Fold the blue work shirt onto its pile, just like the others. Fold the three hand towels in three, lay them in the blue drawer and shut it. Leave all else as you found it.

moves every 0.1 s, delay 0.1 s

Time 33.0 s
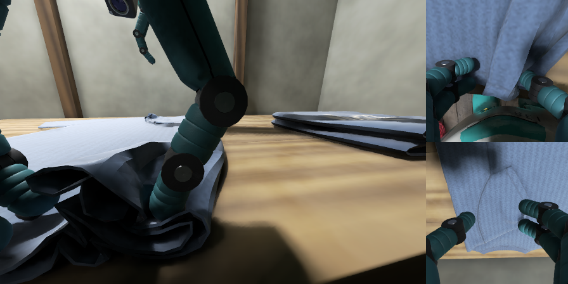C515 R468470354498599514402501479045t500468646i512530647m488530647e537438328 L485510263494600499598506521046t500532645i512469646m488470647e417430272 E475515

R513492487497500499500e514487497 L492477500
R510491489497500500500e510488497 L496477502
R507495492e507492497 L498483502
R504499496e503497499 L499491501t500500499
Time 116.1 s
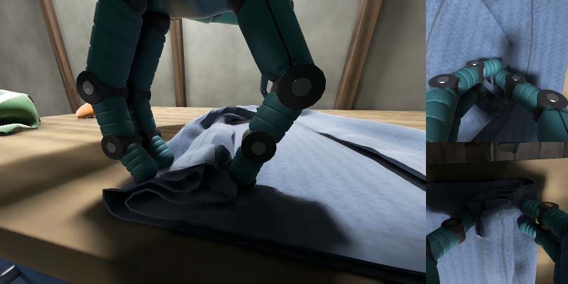C518 R496510271498600496403499522046t500468646i512531647m488531647e572444280 L554502380517595525598486485000t500505645i512497646m488494647e480454328 E525518

hold
R500498499 L501503499t500470480i500521487m500525486
R501494499t500498500i500502500m500505501 L502505499t500480489i500513493m500517492
R501492500m500505500 L504504499t500503498i500494499m500498498
R501490501t500496500i500504500m500503499 L505500499t500504500i500495501m500498500
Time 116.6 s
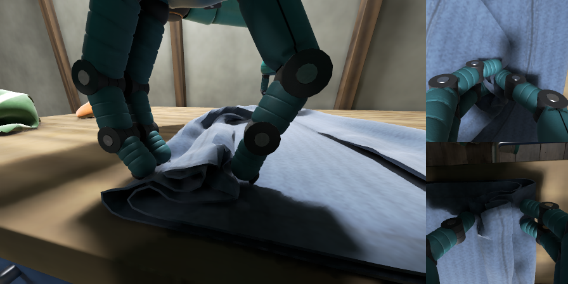C518 R497508271498600495402500522048t500467646i512532647m488534648e572443280 L554504380517595525598486485000t500506645i512496646m488493647e480455328 E525518

R502487502 L505496498t500514500i500485500m500489499
R505483503t500496500i500504500m500502499 L503492498t500509501i500492501m500493500
R510479504500499500500t500496500i500505500m500503500 L501483498t500514500i500488500m500487500
R514475506t500496500m500503500 L500474498t500504500i500496500m500496500
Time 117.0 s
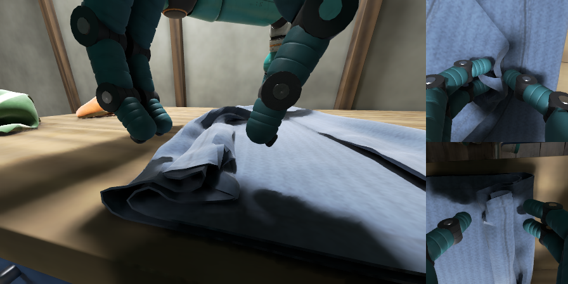C518 R498502272499600495402500522055t500463646i512535647m488536647e573440279 L556501379517595525598486485014t500516645i512485646m488485646e482454326 E525518

R518476507502498499500t500495500i500505500m500504500 L496475498500501501500t500509500i500490500m500490500
R520479508503496499500 L492480498500501502500t500503500i500495500m500496500
R522482509503496499500t500495500i500505500m500505500 L487484498500501503500t500511500i500488500m500488500
R525484509503496499500 L484484499500502503500t500503500i500496500m500496500
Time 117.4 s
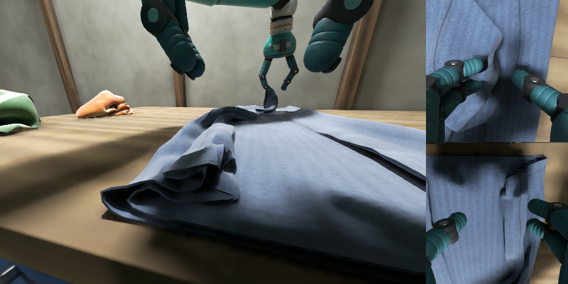C518 R506491275499600498402500518064t500458646i512540647m488540647e580436275 L554491379516596525598488484030t500524645i512477646m488477646e482449326 E525518

R526484508503496499500t500495500i500505500m500505500 L480486499t500510500i500489500m500489500
R527485508503496498500m500504500e522493485 L477487498500501502500t500503500i500496500m500496500
R527486509503496498500t500495500i500505500m500506500 L475487499500502502500t500511500i500489500m500489500
R528486509503496499500m500504500 L474487498499502502500t500504500i500497500m500497500e475490504
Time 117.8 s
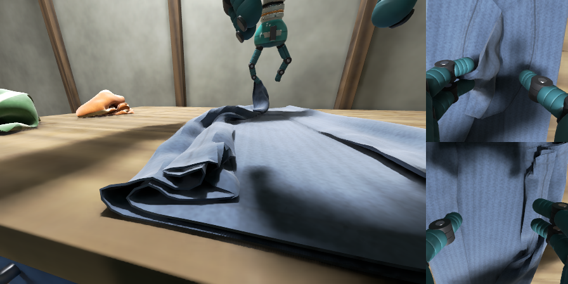C518 R518484279501600503401501512074t500453646i512545647m488545647e590433269 L544484378513596525598492481047t500533646i512468646m488468647e474444328 E525518

R527487509503496499500t500495500i500506500m500505500 L473488498499501502500t500511500i500490500m500490500
R527488508503497498500i500504500 L472491498500501503500t500503500i500497500m500497500
R524488508503497499500t500495500i500505500m500505500 L473491498500502503500t500511500i500489500m500489500
R522489508503497499500t500497500i500503500m500503500 L474491498499501502500t500503500i500496500m500496500
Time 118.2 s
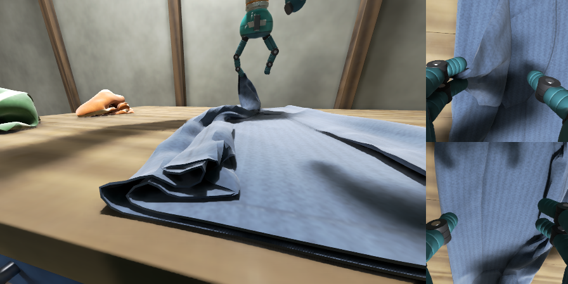C518 R530478283502600507400502506084t500449646i512550647m488550647e600433262 L532479377510596525598495479063t500541646i512461647m488461647e462441330 E525518

R522490507503498499500t500496500i500504500m500505500 L474491497498500502500t500511500i500489500m500489500
R520490507503500499500m500503500 L474492496t500503500i500496500m500496500
R519490507504500499500t500496500i500504500m500504500 L473493496498500502500t500511500i500489500m500489500
R518491507504500499500 L472493496t500503500i500496500m500496500
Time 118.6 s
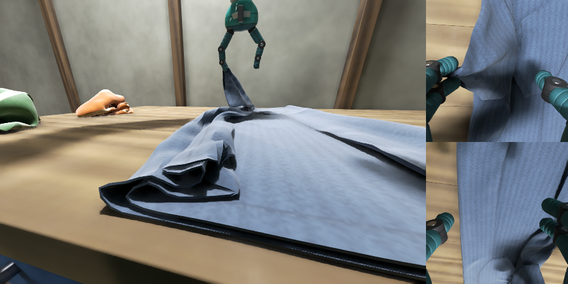C518 R540473286503599512400502504092t500445646i512554647m488555647e606433257 L521476376508597523598497478080t500549646i512452647m488452647e452439331 E525518

R518492506503500499500t500496500i500504500m500504500 L472493495498500501500t500510500i500490500m500490500
R518492506503500499500 L471494494498500502500t500502500i500498500m500497500
R517492506503500499500t500496500i500504500m500504500e509497488 L471494494498500502500t500507500i500493500m500493500
R517493506503500499500 L470494493498500501500t500502500i500498500m500498500
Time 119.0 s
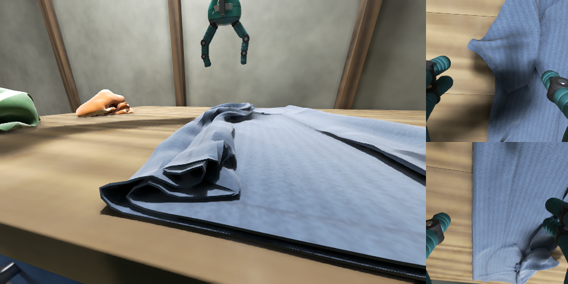C518 R548470289504598517400503504100t500441646i512558647m488558647e611433252 L508473374506598521598499478095t500557646i512444647m488444647e442438330 E525518

R515494505503500499500t500497500i500504500m500503500 L469496493498500501500t500506500i500494500m500494500
R514495505503500499500t500497500m500503500 L469498494498500502500t500503500i500497500m500497500
R511495505503500499500 L476498495498500502500t500504499i500495499m500496499
R508497503 L483498496
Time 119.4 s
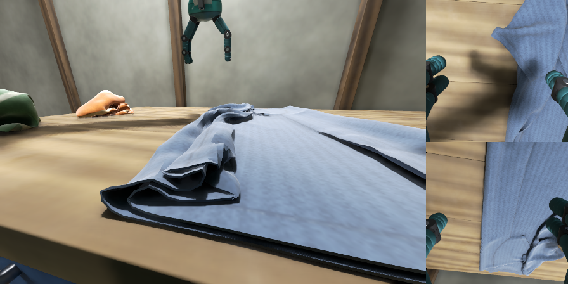C518 R554468291505597522400504504108t500437646i512562647m488562647e614433247 L495471371504598518598500478105t500562646i512439647m488439647e430438328 E525518

L491499498i500498500
Lt500501500m500499500
hold
hold
L501500500499497497500t500497500i500503500m500503500
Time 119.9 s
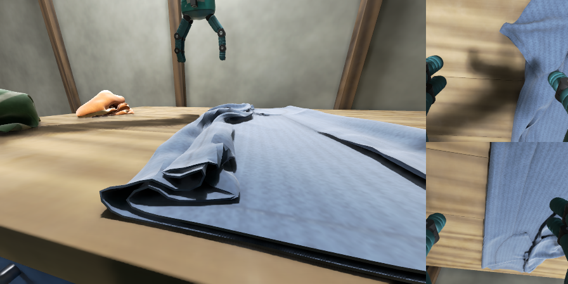C518 R556467292505597522400505504109t500436646i512562647m488562647e615434246 L491471370504598517598500478110t500564645i512437647m488437646e426438327 E525518

L503501500499494494500t500493501i500504501m500505501
L505503499499491492500t500496500i500502500m500503500
L506505499499488489500t500493500i500508500m500509500
L506506499499487488500t500492500i500510500m500510500
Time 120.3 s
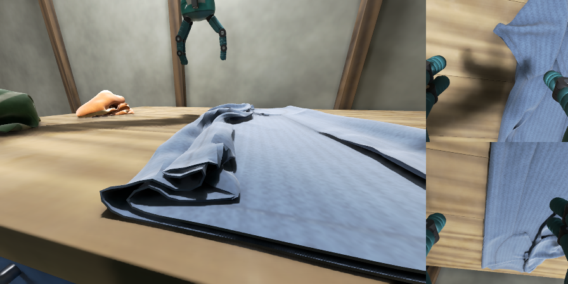C518 R556467292505597522400505504109t500436646i512562647m488562647e615434246 L493472370511598517599490489101t500559646i512440647m488441647e424439327 E525518

L505508499499488488500t500492500i500510500m500512500
L505510499499488488500t500494500i500511500m500505500
L505512499498487488500t500495500i500511500m500507500
L505513500498487488500t500495500i500510500
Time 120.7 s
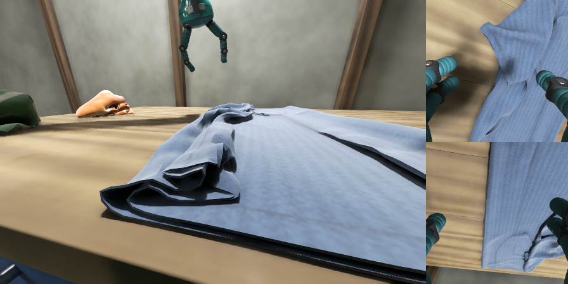C518 R556467292505597522400505504109t500436646i512562647m488562647e615434246 L496476369526595519596472509081t500550646i512453647m488452647e418442326 E525518

L505514500499488488500t500493500m500508500
L504515500499488488500t500492500i500505500m500512500
L503516500499488488500t500492500i500508500m500512500
L503517501499487488500t500492500i500512500m500512500
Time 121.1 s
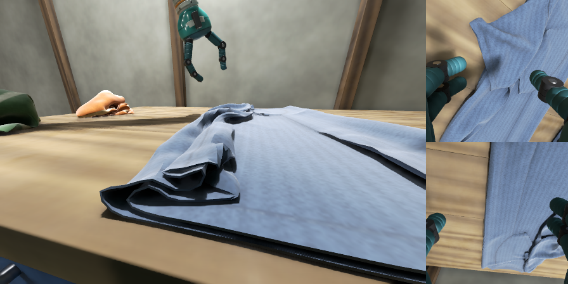C518 R556467292505597522400505504109t500436646i512562647m488562647e615434246 L498482369538589523586456527064t500543646i512461647m488462647e411445323 E525518

L504518501499488489500t500489500i500512500m500512500e487503493
L503519500499490491500t500488500i500506500m500505500
L503519500499492492500t500489500i500506500m500505500
L503524501t500493498i500508498m500507498
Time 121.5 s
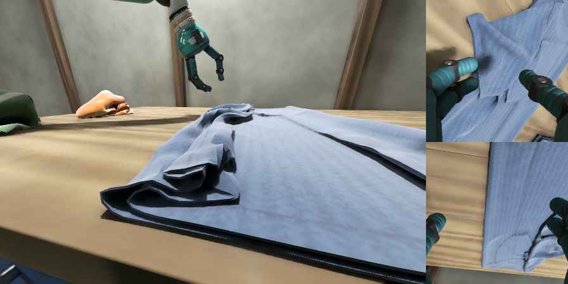C518 R556467292505597522400505504109t500436646i512562647m488562647e615434246 L500490370547583529572445541041t500530646i512472647m488473647e405447321 E525518

L503527502t500485495i500516496m500515496
L503528502500500500500t500495499i500504499m500503499
L503527502t500502501i500496501m500497501
L503521501
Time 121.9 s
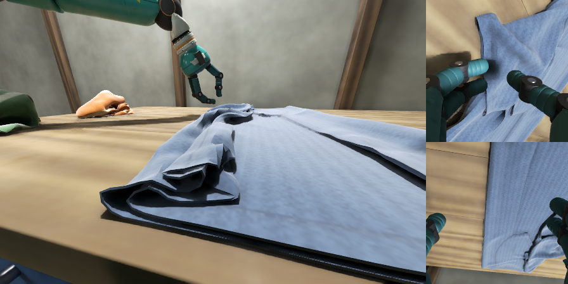C518 R556467292505597522400505504109t500436646i512562647m488562647e615434246 L501502370549582530570443543021t500520643i512482645m488482645e405451321 E525518

L502514501i500495501
Lm500498501
L500502500
hold
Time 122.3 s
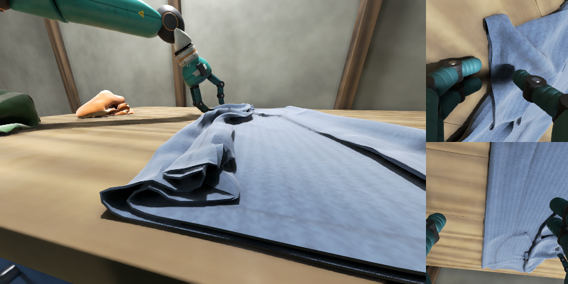C518 R556467292505597522400505504109t500436646i512562647m488562647e615434246 L502507371549582530570443543032t500525645i512476646m488476647e406453322 E525518

hold
L503501502
L505501503
L507501504
L507501505
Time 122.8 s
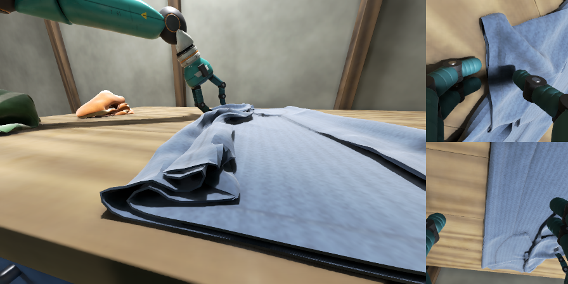C518 R556467292505597522400505504109t500436646i512562647m488562647e615434246 L503507372549582530570443543033t500525645i512476646m488476647e407454323 E525518

L508501505
L507500504t500497501i500504500m500504500
L505501503t500496500
L503502502t500496500i500505500m500505500
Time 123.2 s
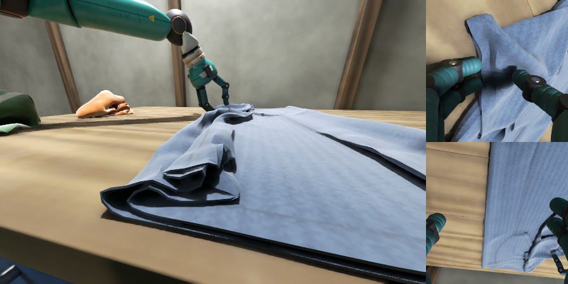C518 R556467292505597522400505504109t500436646i512562647m488562647e615434246 L507508373549582530570443543030t500524645i512477647m488477647e410455325 E525518

L502503501t500495500i500505500m500505500
L501502501t500495500i500505500m500505500
L501502501i500505500m500505500
L501503501t500495500i500505500m500505500
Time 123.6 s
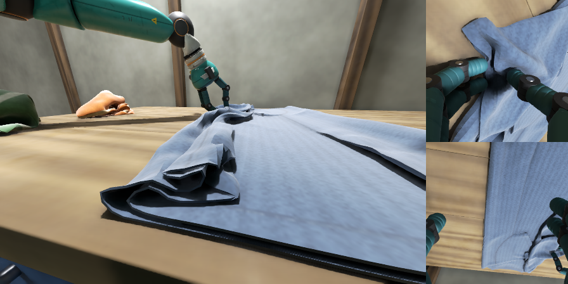C518 R556467292505597522400505504109t500436646i512562647m488562647e615434246 L507509374549582530570443543018t500518645i512483647m488483647e411455326 E525518

Lt500495500i500505500m500505500
Li500505500m500505500
L500501500t500495500i500505500m500505500
Lt500495500i500505500m500505500
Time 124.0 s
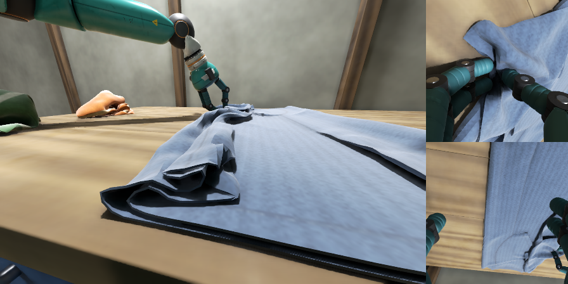C518 R556467292505597522400505504109t500436646i512562647m488562647e615434246 L508509374549582530570443543008t500514645i512489647m488489647e411456326 E525518

Lt500495500i500505500m500505500
Lt500495500i500505500m500506500
Lt500495500i500505500m500506500
Lt500494500i500506500m500507500
Lt500494500i500506500m500506499
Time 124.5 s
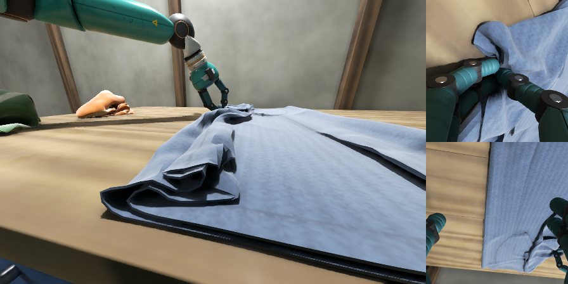C518 R556467292505597522400505504109t500436646i512562647m488562647e615434246 L508509374549582530570443543000t500508646i512495647m488494648e411456326 E525518

Lt500497498i500502499m500505498
L500500500t500484492i500511494m500515493
L500496500t500473483i500520489m500524487
L500491500t500466477i500525485m500530482
L500489500i500521487
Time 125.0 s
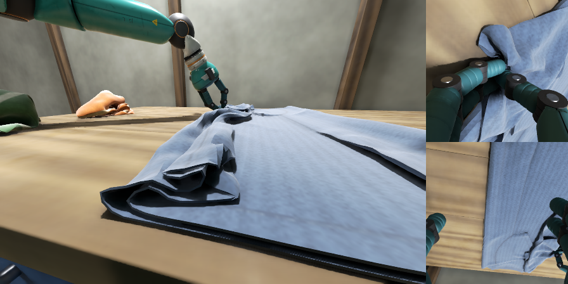C518 R556467292505597522400505504109t500436646i512562647m488562647e615434246 L508509374549582530570443543000t500505646i512502645m488495648e411455326 E525518

L500488500t500471480i500517489e501492499
L500488500t500482487i500514491m500515491
L500489500
Li500514492
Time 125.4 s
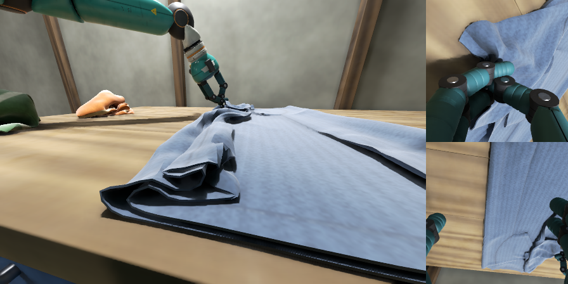C518 R556467292505597522400505504109t500436646i512562647m488562647e615434246 L508503374549582530570443543000t500491639i512508641m488510641e411453325 E525518

L500498500t500485489
hold
Lt500515508i500488505m500487505
Lt500517509
L500498501498498501500t500515507i500488504m500487504
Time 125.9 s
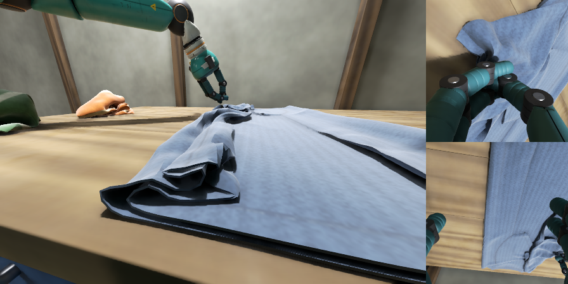C518 R556467292505597522400505504109t500436646i512562647m488562647e615434246 L508502374549582530570443543000t500491639i512507643m488508643e411452325 E525518

L499495502496495502500t500515507i500493503m500492503
L499492504493492504500t500517505i500486503m500485503
L499491505491490505500t500519506i500487503m500486504
L499490505490488506500i500485503m500484504
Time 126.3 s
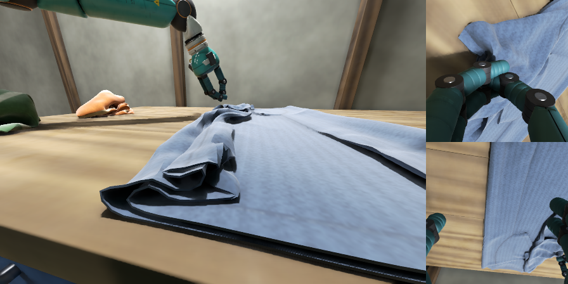C518 R556467292505597522400505504109t500436646i512562647m488562647e615434246 L507500375544585528569448551000t500492640i512504644m488505643e414451326 E525518

L498492505489488506500m500485505
L499494505489488506500i500484505m500483505
L499496505489488506500t500520507m500484505
L499497505491488507500t500522508i500484505m500483505
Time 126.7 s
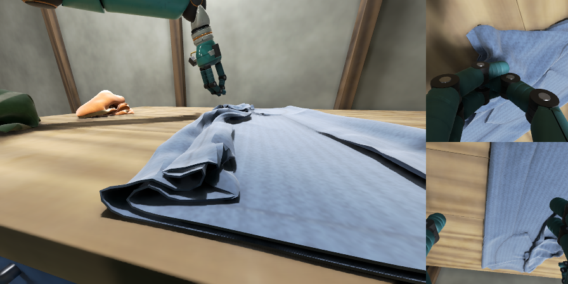C518 R556467292505597522400505504109t500436646i512562647m488562647e615434246 L506497377532593520561464570000t500493638i512504641m488504641e422449329 E525518

L499499506493487507500t500524509m500484506
L499501506493486507500t500520508i500483506m500482506
L499501506493486507500t500521508m500483506
L499501506493487508500t500520508i500482506m500482506
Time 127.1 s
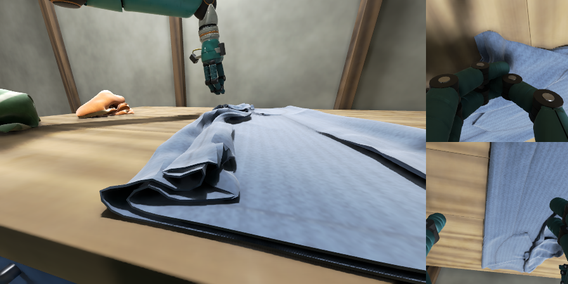C518 R556467292505597522400505504109t500436646i512562647m488562647e615434246 L505496379519597513549480585000t500495637i512504640m488504640e432448332 E525518

L499503507493487508500t500521508i500483506
L500503506494486507500i500481507m500481507
L500504504494486507500t500529508i500477506m500477506
L500503502495490506500t500536509i500469507m500470507
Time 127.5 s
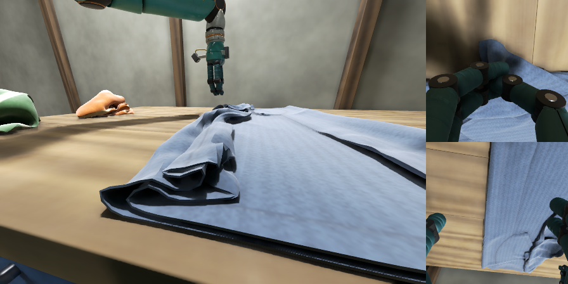C518 R556467292505597522400505504109t500436646i512562647m488562647e615434246 L505497382506600505531494595000t500495636i512504640m488504640e443448333 E525518

L500502501497495503500t500539509i500462507m500463507
L500502501
Lt500514501i500484501m500483501
hold
